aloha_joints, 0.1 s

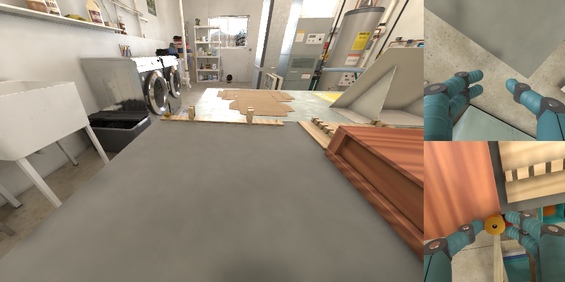R joints 53 125 -108 77 147 -52 -18, 90 -757 113, 0 1 -100, 71 -71 0, 30, tips 0 -25 146, 12 23 146, -12 23 147. L joints 99 62 -93 109 -85 71 -118, 436 173 111, 0 0 -100, -100 8 0, 31, tips 0 25 146, 12 -23 146, -12 -24 147. Torso joints 475. Base. Head -30 32. Camera 186 -45 249, 73 -42 -53, -50 -87 0
[1.722, 1.079, -1.620, 1.911, -1.487, 1.240, -2.055, 0.24, 0.000, 0.025, 0.146, 0.012, -0.023, 0.146, -0.012, -0.024, 0.147, 0.917, 2.185, -1.883, 1.343, 2.571, -0.902, -0.314, 0.24, 0.000, -0.025, 0.146, 0.012, 0.023, 0.146, -0.012, 0.023, 0.147, 0.475, 0.000, 0.000, 0.000, -0.522, 0.559]

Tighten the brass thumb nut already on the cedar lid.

[1.722, 1.079, -1.620, 1.911, -1.487, 1.240, -2.055, 0.24, 0.000, 0.024, 0.146, 0.012, -0.024, 0.146, -0.012, -0.023, 0.146, 0.916, 2.185, -1.882, 1.342, 2.571, -0.902, -0.313, 0.17, 0.000, -0.020, 0.146, 0.012, 0.018, 0.146, -0.012, 0.018, 0.147, 0.475, 0.000, 0.000, 0.000, -0.520, 0.559]
